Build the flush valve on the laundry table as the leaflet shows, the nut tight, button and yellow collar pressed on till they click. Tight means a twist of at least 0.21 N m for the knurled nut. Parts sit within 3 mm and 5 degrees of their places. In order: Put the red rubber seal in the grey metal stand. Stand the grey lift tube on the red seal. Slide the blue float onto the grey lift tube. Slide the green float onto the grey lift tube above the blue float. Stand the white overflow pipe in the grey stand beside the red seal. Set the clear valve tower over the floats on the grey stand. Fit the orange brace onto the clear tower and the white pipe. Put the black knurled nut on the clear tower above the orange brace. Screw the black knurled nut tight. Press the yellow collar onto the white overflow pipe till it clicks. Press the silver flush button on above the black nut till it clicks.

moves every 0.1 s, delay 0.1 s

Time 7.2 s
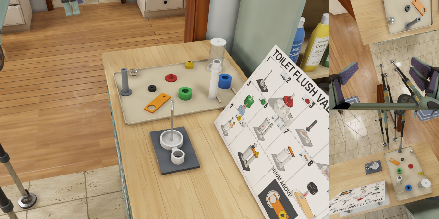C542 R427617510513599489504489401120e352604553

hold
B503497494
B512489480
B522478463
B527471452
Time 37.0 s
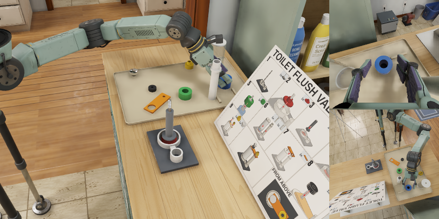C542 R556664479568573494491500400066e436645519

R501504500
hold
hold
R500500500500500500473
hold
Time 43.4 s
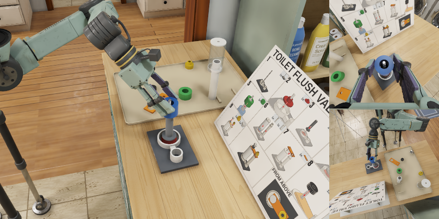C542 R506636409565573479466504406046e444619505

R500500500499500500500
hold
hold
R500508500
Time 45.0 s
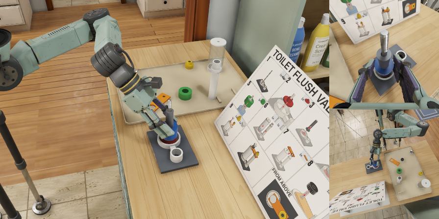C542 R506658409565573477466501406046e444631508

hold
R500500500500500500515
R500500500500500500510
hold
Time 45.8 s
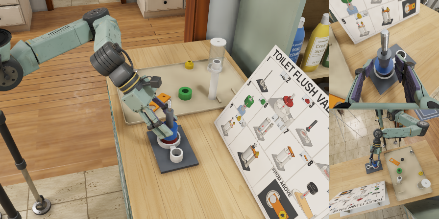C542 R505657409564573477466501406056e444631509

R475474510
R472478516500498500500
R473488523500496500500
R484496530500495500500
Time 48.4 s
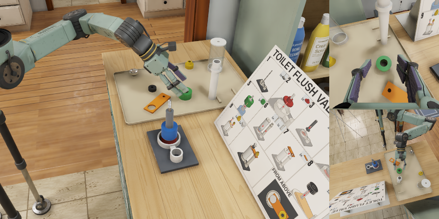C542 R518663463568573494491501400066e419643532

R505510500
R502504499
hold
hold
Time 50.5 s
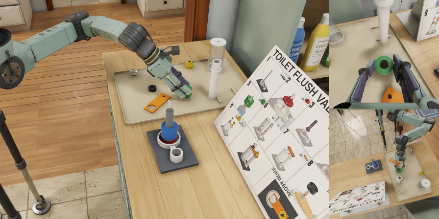C542 R520663462568573494491501400045e421643531

R491462467502504500500
R490465461502505500500
R489466459503506499500
R489465458503506499500
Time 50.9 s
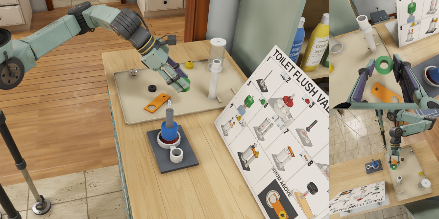C542 R516647449568573493485503401045e428632525

R489466459503506500500
R489466459502506500500
R489466459502506499500
R489466459503506499500
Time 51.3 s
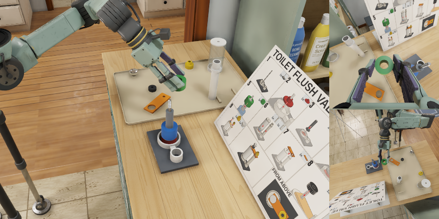C542 R511632431567573490476508403045e436619515

R490468460502506499500
R491473464502505499500
R492485471501504499500
R493497476501503499500
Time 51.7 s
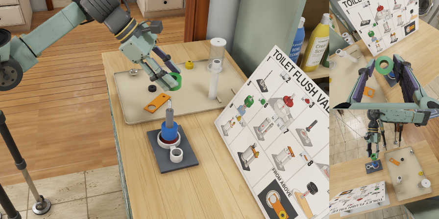C542 R506619414567573487469512406045e441608502

R497514486
R500526495e505514502
R500532500
R500531501
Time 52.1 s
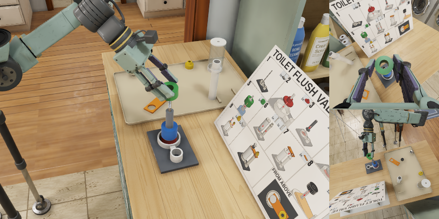C542 R505623407567572486466513407045e444608499

R500523501
R500516500
R500509500
R500504500
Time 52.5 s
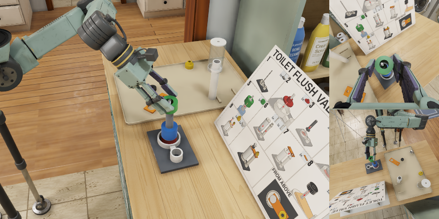C542 R505634407568572486466513407045e445614501

hold
hold
hold
R500501500
R500504500
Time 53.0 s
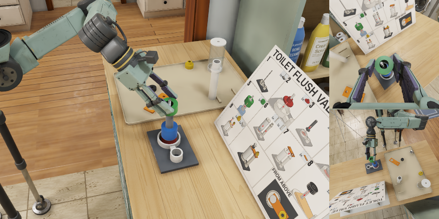C542 R505635407567572486466513407045e445614501

R500505501
R501503501
R501501501
R501501502
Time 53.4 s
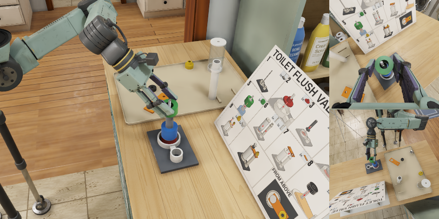C542 R505636408567572486466513407045e445615502

hold
hold
R500500501500500501500
R500502501499500501500
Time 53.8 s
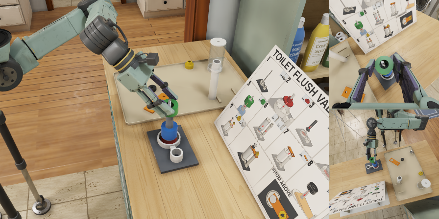C542 R505637408567573486466513407045e445615502

R500503501497500501500
R501503501495500502500
R501503501495500502500
R500504501495500502500
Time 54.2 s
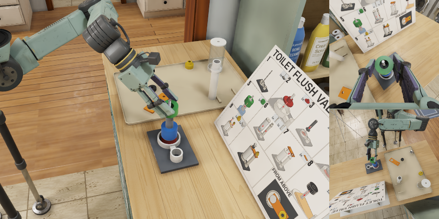C542 R505638408565573482466507406045e444617504

R500503501496500501500
R500502500
hold
hold
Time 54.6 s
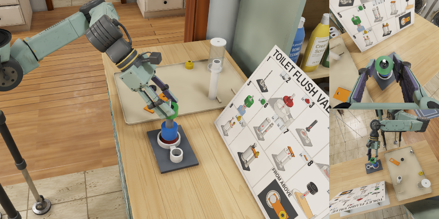C542 R505639409565573479466502406045e444620506

hold
R500508500
R500517500499500500500
R500523500
R500523501499500501500
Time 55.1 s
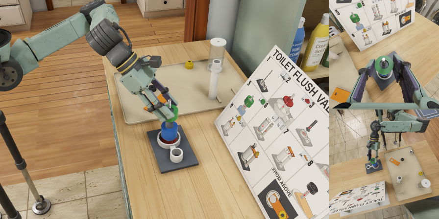C542 R505642409565573478466502406045e444622506

R500518501
R500511500
R500506500
hold
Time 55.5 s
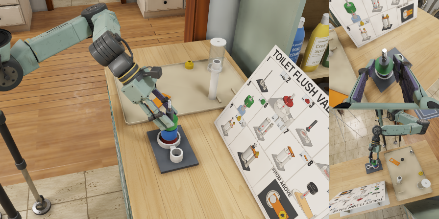C542 R506650409564574477466501406045e444626508

hold
R500500500500500500514
R500500500500500500511
hold
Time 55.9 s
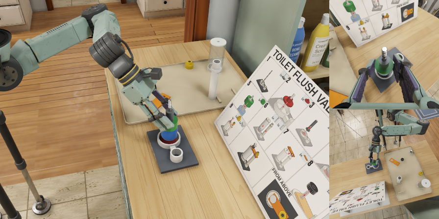C542 R506651409564574477466501406045e444627508

hold
R499499500
R494493502
R487484505500500500490
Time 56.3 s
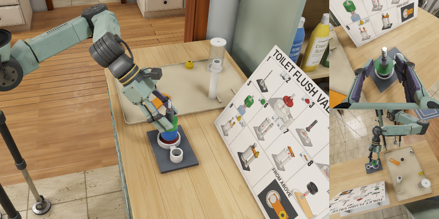C542 R505651409564574477466501406056e444627508

R480475509
R477467512500499500500
R480459516500497500500
R486455520500496500500e488481506
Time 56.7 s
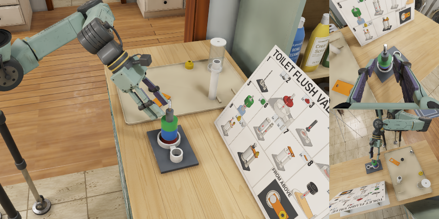C542 R498640412564573478466501406046e440622511

R496457524500495500500e488484507
R506462529500495500500e488487507
R520473534500494500500e489495509
R532486538500494500500
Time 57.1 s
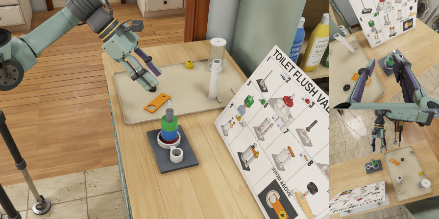C542 R495622423566573482473501404046e435614514

R539495539500494500500
R541499538500495500500
R541500538500495499500
R541500538500494499500
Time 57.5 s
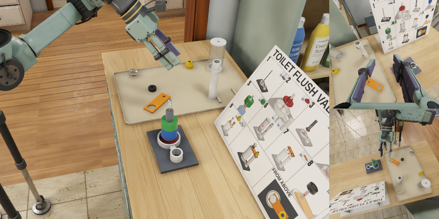C542 R510618439567573487480500402046e432616517

R541500538500494499500
R540500536500495499500
R534507529500496499500
R528514521500497499500e506512499
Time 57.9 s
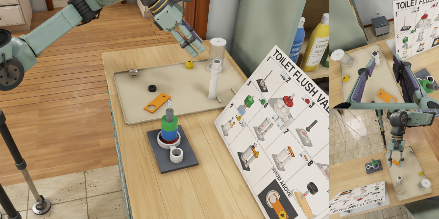C542 R528618455568573492488500401046e433618518

R519516511
R510513503
R504508500
R501504500
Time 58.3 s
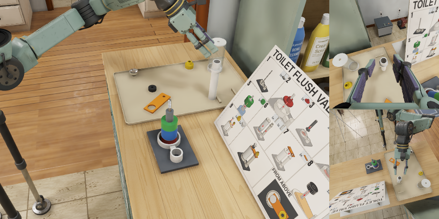C542 R537624461568573493491500400046e435622517

hold
R500500500
hold
hold
R504509500500499500500
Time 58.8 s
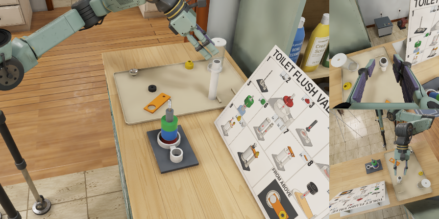C542 R537625461568573494491500400046e435623517

R509517500
R512522500
R512521500
R509516499
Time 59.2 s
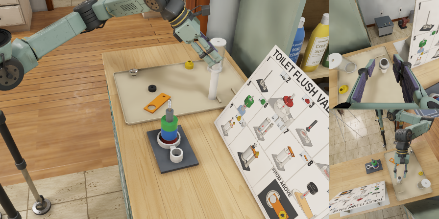C542 R541632461568573494492500400046e436626517

R505510499
R502505500
hold
hold
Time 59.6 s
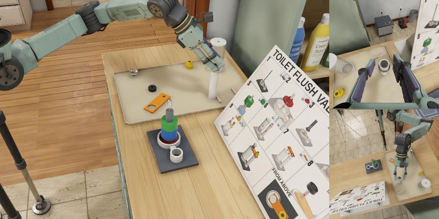C542 R543636461568573494492500400046e437628517

R500499499500500500471
hold
R500500500
hold
hold
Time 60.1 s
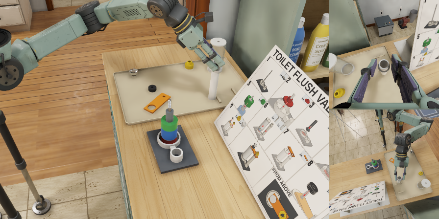C542 R543636461568573494492500400034e437628517

hold
hold
hold
R500500500500500500490
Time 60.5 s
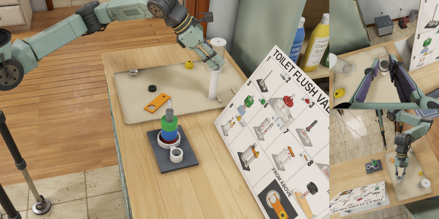C542 R543636461568573494492500400025e437628517

hold
hold
hold
hold
R500491499
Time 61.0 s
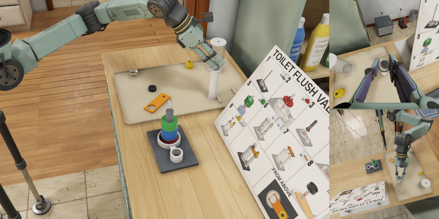C542 R543636461568573494492500400025e437628517

R499481496
R495476486500501501500
R492478476499502500500
R488486464498504500500
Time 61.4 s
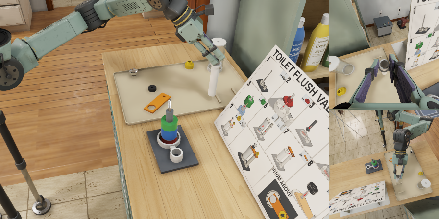C542 R542629457568573493490500400025e438624514

R485491454497505500500
R484494450497505501500
R484494450497506501500
R484494451497506500500e513498482
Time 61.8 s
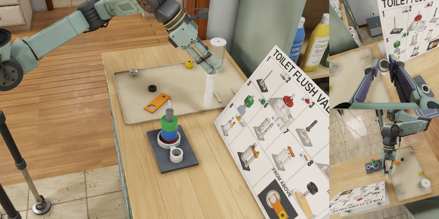C542 R535625437567573486484496401025e442621509

R484494450496505500500
R484494451496505501500
R484493451497506501500
R484494452497506501500
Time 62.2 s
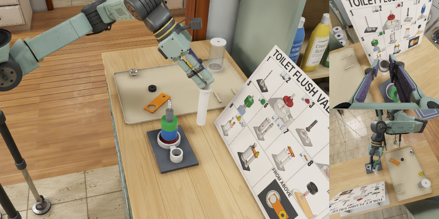C542 R528622416565573477476491403025e447619501

R483495455497505501500
R477496466497505501500
R471499478497504501500
R473507489498503500500
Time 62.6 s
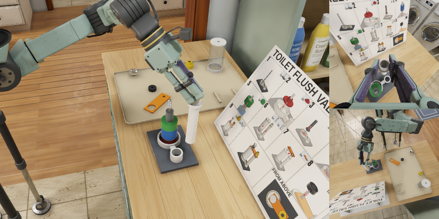C542 R519620399562572469469486406025e451616492

R480514496499503500500
R489516499499502501500e500512507
R496513500e502512503
R499508500e502507500
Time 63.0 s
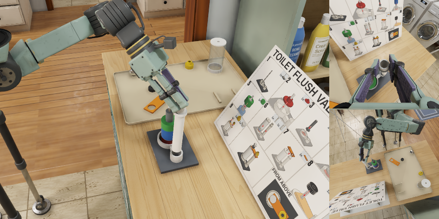C542 R512625397561572466466484407025e450620496

R500504500e500501500
hold
hold
hold
R500501500
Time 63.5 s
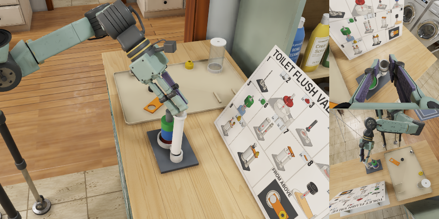C542 R512627397560572466466484407025e450621496

R500503500
R501505501
hold
R501502502
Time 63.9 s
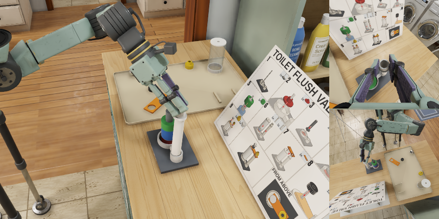C542 R512628397560572466466485407025e450622496

hold
R501500502
R501500502
R500501502
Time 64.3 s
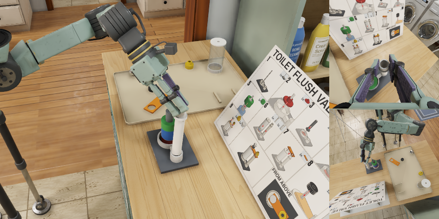C542 R513629398560572466466484407025e450622497

R500501501501500499500
R499502499502500499500
R499502497504500499500
R498502495505500498500
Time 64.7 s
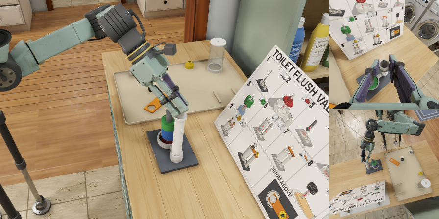C542 R512629398561572466466485407025e450623497

R498501495504500498500
R498502495504500499500
R499502496504500499500
R498502496504500499500
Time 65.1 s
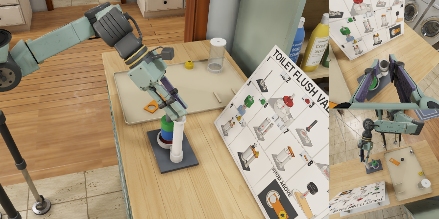C542 R512630396562572470466491407025e451620495

R498502496504500498500
R498502495
R499503495503500499500
R499504496503500499500
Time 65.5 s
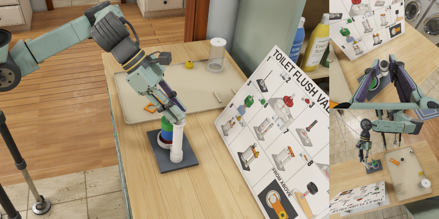C542 R511631394564572474466497406025e451618492

R498504497502500499500
R498505498501500500500
R500505499501500500500
R500505499
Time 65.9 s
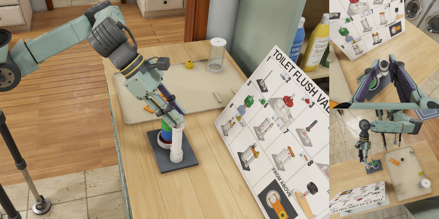C542 R510633392565573476466500406025e452617491

R500504499
hold
hold
R500500500500500500515
R500500500500500500510
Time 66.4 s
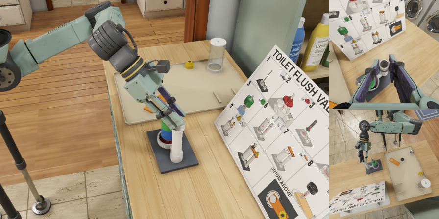C542 R510634392565573477466500406025e452617490

hold
hold
hold
R495494502
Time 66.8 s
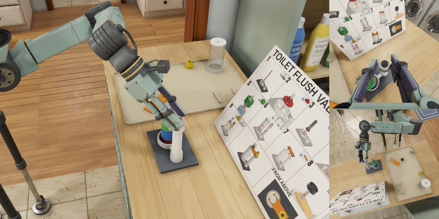C542 R510634392565572477466500406035e452617490

R488487505500500500540
R485480513500500500540
R486477521500499500540
R496481532500498500539
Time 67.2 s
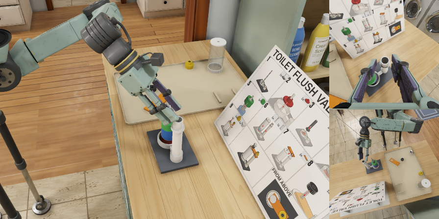C542 R506629395565572476466500406042e450615493

R507487543500497500500
R515492549500497501500
R517493551500496501500e485511527
R517493552500496500500
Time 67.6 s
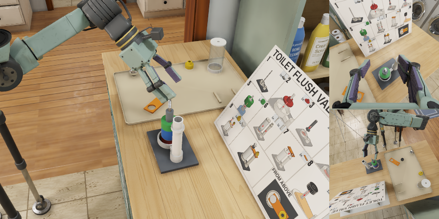C542 R508623412565573479469500405076e443615504

R517494552500496500500
R518495553501496500500
R518497553501496500500
R517499551500496500500
